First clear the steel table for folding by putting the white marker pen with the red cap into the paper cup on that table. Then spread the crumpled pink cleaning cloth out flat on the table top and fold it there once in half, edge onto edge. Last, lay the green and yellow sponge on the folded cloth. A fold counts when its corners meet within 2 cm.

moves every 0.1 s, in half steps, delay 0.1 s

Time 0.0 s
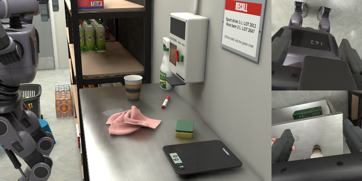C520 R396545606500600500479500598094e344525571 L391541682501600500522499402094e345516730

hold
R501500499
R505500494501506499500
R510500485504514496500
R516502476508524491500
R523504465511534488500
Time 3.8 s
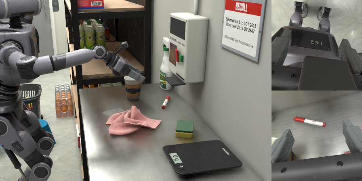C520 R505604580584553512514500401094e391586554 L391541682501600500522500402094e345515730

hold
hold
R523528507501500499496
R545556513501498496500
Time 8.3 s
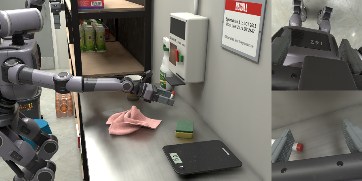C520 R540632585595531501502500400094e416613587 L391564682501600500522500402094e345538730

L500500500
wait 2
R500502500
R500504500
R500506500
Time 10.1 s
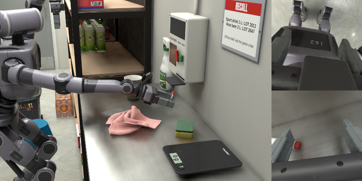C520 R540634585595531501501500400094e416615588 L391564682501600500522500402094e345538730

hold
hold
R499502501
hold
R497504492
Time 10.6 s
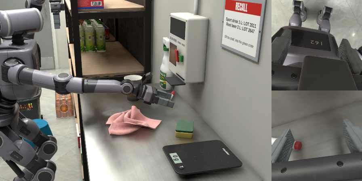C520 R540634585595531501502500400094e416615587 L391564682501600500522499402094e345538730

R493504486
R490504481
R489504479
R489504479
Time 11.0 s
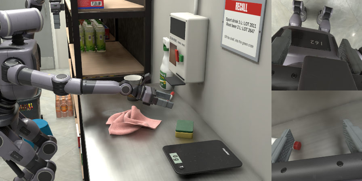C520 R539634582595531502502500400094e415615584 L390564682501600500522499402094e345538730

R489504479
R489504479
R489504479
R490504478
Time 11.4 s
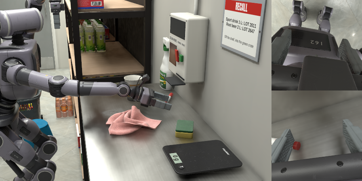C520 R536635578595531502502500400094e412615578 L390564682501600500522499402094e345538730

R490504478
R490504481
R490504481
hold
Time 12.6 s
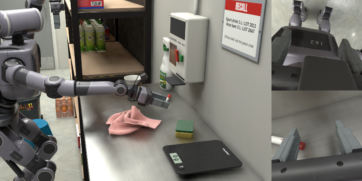C520 R533632577594534507508499400068e409614574 L390564682501600500522500402094e345538730

R498504554498474511500
R496508547499478510500
R497510537499484507500
R498520517499492504500
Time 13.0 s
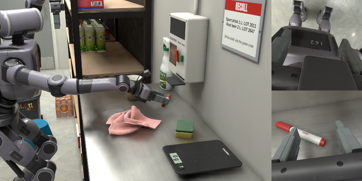C520 R533633588588542523526499403068e412614579 L391564682501600500522499402094e345538729

R500524506
R499516501
hold
hold
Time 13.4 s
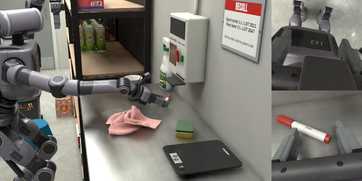C520 R532637590587543525528499404068e413616580 L391564682501600500522500402094e345538730

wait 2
R501504499
R503506500
R501508501
R501508501503500500500
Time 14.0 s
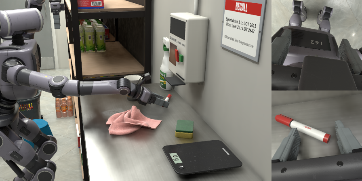C520 R533638590587543525528499404068e413616581 L391564682501600500522499402094e345538730

R503508500
R500500500
R500500500497500500500
hold
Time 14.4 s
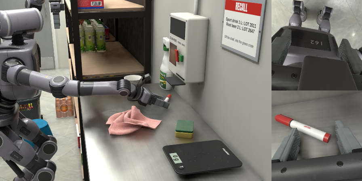C520 R533638590587542525528501404068e413616581 L391564682501600500522499402094e345538730

hold
hold
hold
R497498500500496500482
R492496501500492500474
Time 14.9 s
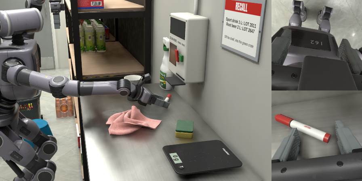C520 R532638590587542526529500404068e413616581 L391564682501600500522499402094e345538730

R487498499500492500500
R487500499501492501466
R490500499501492501500
R490500499500494500492
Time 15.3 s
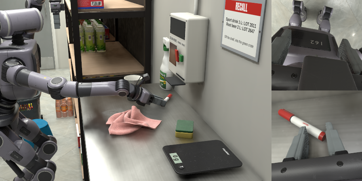C520 R530638590585543531534500406034e412617579 L391564682501600500522499402094e345538730

R489500498500494500500
R489500498500492500494
R489500501500492500500
R489500501500494500500
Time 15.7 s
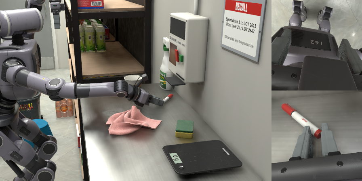C520 R527638590583542536540500408021e410618576 L391564682501600500522499402094e345538730

R493500499500496500500
hold
hold
R500500500500500500540
R500500500500500500540
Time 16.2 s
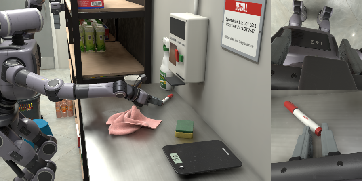C520 R526638589582542537541500409021e409618575 L391564682501600500522499402094e345538730

R500500500500500500540
R500500500500500500535
hold
hold
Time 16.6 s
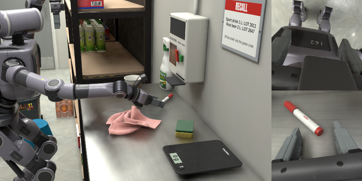C520 R526638589582542538541500409061e409618575 L391564682501600500522499402094e345538730

R501500501
R506500511
R511500523
R513502528
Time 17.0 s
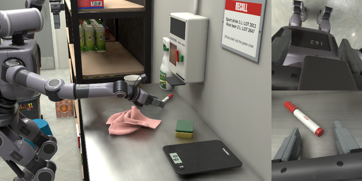C520 R527638590582542538541500409064e410618576 L391564682501600500522500402094e345538730

R512502526
R508500515
hold
hold
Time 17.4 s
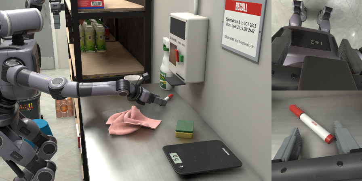C520 R529638595582542537541500409064e412617580 L391564682501600500522499402094e345538730

hold
R500500500500500500491
R500498500500502500482
hold
R499500499
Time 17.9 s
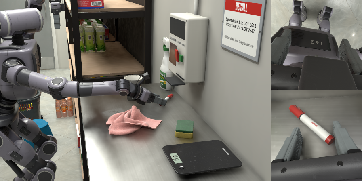C520 R530638596583542537541500409046e412617579 L391564682501600500522499402094e345538730

hold
hold
R500500500500500500492
hold
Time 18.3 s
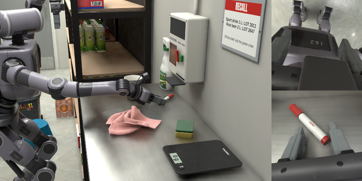C520 R529638595583542537541500409038e412617579 L391564682501600500522499402094e345538730

R500500500500500500493
R497500500500498500500
R496500499500498500494
R496500499500496500500
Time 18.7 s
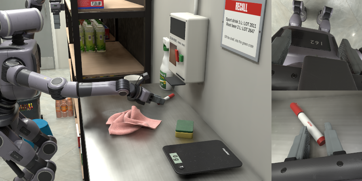C520 R529638595582542537541500409026e412617579 L391564682501600500522499402094e345538730

R496500499500496500492
R494500498500496500495
R496500496500496500500
R494500498500494500500
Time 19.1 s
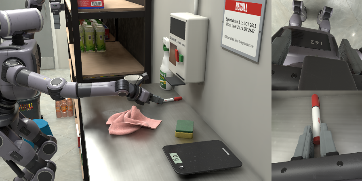C520 R528638595581542540544500410017e411618578 L391564682501600500522499402094e345538730

R496500499
R497500497500498500500
hold
hold
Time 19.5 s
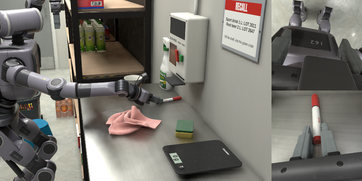C520 R527638594580542542546500411020e411618578 L391564682501600500522499402094e345538730

hold
hold
hold
R500500500500500500489
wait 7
R491478492501504499500
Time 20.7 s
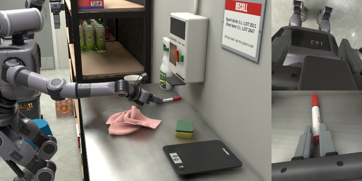C520 R527638594580542542546500411016e411618578 L391564682501600500522499402094e345538730

R482454487501508499500
R478446483500510497500
R478450483501512499500
R481460476510516501500
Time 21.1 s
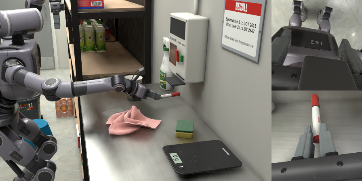C520 R524630592583541538541500409016e407615570 L390564682501600500522499402094e345538730

R487466467520522502500
R489476458530528502500
R491482452536534502500
R493486451537536503500
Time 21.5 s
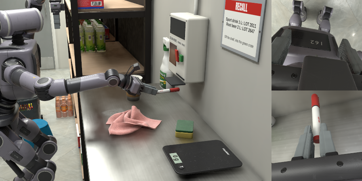C520 R520622583589537527522517404016e400612561 L391564682501600500522499402094e345538730

R493488451537536503500
R493490448537536503500
R491492447539536505500
R494492449540536503500
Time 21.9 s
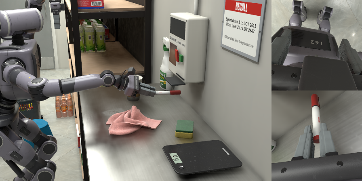C520 R518620572593534512495544410016e396611558 L391564682501600500522499402094e345538730

R498492448538538502500
R503494449540536500500
R505494451541534499500
R510498453541532496500
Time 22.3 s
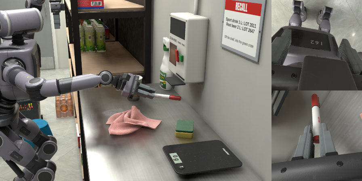C520 R518618562594534498475565429016e395611557 L391564682501600500522499402094e345538730

R514498454540530490500
R517500454540530490500
R520500453540532490500
R520502453540532490500
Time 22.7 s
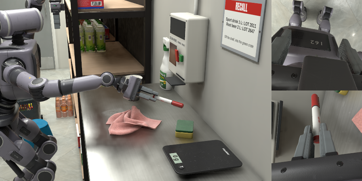C520 R521618551594532487465585460016e398612560 L391564682501600500522500402094e345538730

R520502453540530490500
R520500453540530490500
R519502458539530492500
R511502475524518494500
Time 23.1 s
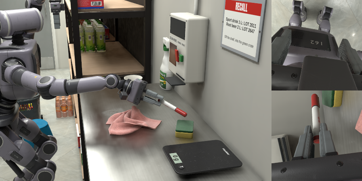C520 R525618541591532475467594497016e405611568 L391564682501600500522500402094e345538730

hold
hold
R500500500
hold
R500504500
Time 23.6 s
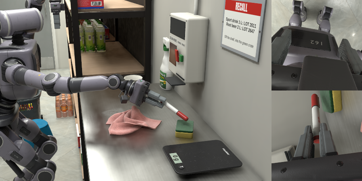C520 R527618538590532471469595510016e408610572 L391564682501600500522499402094e345538730

R500506500
R500506500
R500508500
R500508500
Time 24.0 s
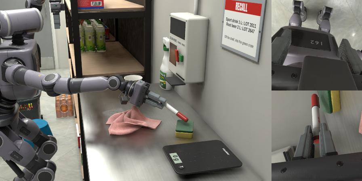C520 R527620538590532471469595510016e408611572 L391564682501600500522499402094e345538730

R500506500
R500506500
R500506500
R500506500
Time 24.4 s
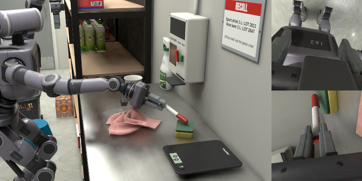C520 R527621538590532471469595510016e408611572 L391564682501600500522499402094e345538730

R500506500
R500508500
R500508500
hold
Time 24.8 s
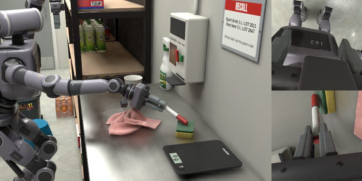C520 R527623538590532471469595509016e408612572 L391564682501600500522499402094e345538730

R500498500
hold
hold
hold
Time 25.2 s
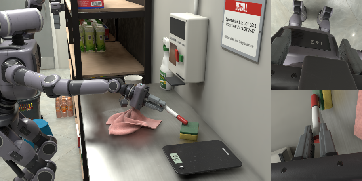C520 R527622538590532471469595510016e408612572 L391564682501600500522499402094e345538730

hold
hold
hold
hold
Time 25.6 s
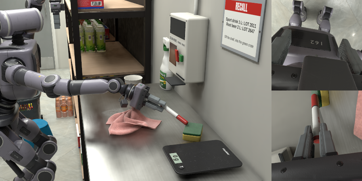C520 R527622538590532471469595510016e408612572 L391564682501600500522499402094e345538730

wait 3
R500494500
R500488500
R504492501500500497500
R510498501500500494500
R514504499498500493500
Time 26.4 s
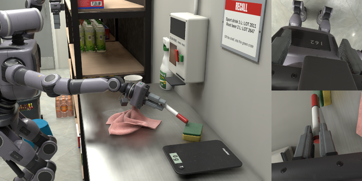C520 R527621538590532471470595509016e408611572 L390564682501600500522499402094e345538730

R514504499498500493500
R508502499498502496500
hold
hold
